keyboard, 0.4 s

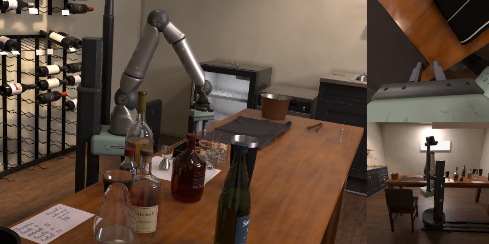R 122 555 2055, 1 100 1, -87 1 -49, 30. Base. Camera 1331, 2 24 97, 100 -8 0

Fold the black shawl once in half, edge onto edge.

> a2 r18 s1
